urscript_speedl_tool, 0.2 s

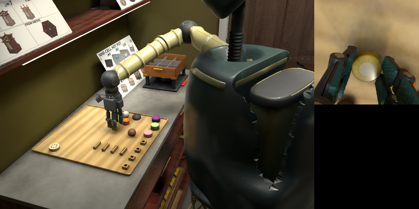R -229 780 1276, 0 100 0, 47 0 88, 41. Base. Camera 828, -1 47 88, 100 3 0

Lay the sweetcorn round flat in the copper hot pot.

speedl(in_tool([0.016, 0.089, -0.110, 0.00, 0.00, 0.00]), a=5)
rq_move(171)
set_base([0.000, 0.000, 0.00])
